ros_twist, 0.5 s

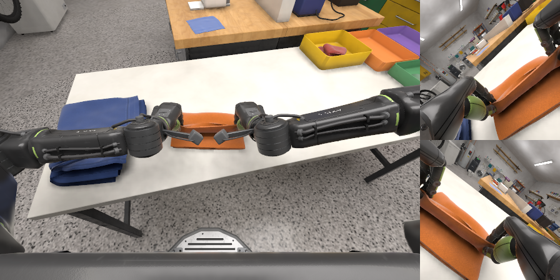R 462 -93 64, 31 4 -95, 94 11 31, 2, tips 16 34 125, 21 49 125, 3 54 127, -13 47 121, -28 49 109. L 460 100 65, 31 -4 -95, -94 10 -32, 0, tips 14 -38 125, 21 -54 127, 3 -52 126, -12 -47 122, -28 -49 109. Base. Head 0 55. Camera 94 0 509, 57 0 -82, 0 -100 0

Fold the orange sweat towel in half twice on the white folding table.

right_twist: {linear: {x: -0.016, y: -0.001, z: -0.019}, angular: {x: 0.01, y: -0.02, z: 0.00}}
right_gripper: {position: 0.000}
right_thumb: {thumb_x: 0.000, thumb_y: 0.000, thumb_z: 0.000}
right_index: {index_x: 0.000, index_y: 0.000, index_z: 0.000}
right_middle: {middle_x: 0.000, middle_y: 0.000, middle_z: 0.000}
right_ring: {ring_x: 0.000, ring_y: 0.000, ring_z: 0.000}
right_little: {little_x: 0.000, little_y: 0.000, little_z: 0.000}
left_twist: {linear: {x: -0.017, y: -0.001, z: -0.020}, angular: {x: 0.00, y: -0.02, z: 0.00}}
left_gripper: {position: 0.000}
left_thumb: {thumb_x: 0.000, thumb_y: 0.000, thumb_z: 0.000}
left_index: {index_x: 0.000, index_y: 0.000, index_z: 0.000}
left_middle: {middle_x: 0.000, middle_y: 0.000, middle_z: 0.000}
left_ring: {ring_x: 0.000, ring_y: 0.000, ring_z: 0.000}
left_little: {little_x: 0.000, little_y: 0.000, little_z: 0.000}
cmd_vel: {linear: {x: 0.000, y: 0.000}, angular: {z: 0.000}}
head: {pan: 0.00, tilt: 0.00}
